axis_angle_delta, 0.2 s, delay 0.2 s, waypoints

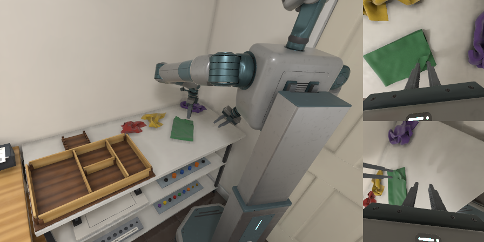R 494 -29 79, 47 33 -82, -43 -72 -54, 34. L 630 147 60, 0 0 -100, 86 -51 0, 22. Base. Camera -566 563 855, 79 -24 -56, -21 -97 12

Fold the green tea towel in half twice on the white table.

right position: 0.0 0.0 0.0; rotation: 0.55 -0.79 0.26 0.1
left position: -0.4 0.4 -0.3; rotation: 0.00 0.01 -1.00 10.8
base: 0.0 0.0 0.0
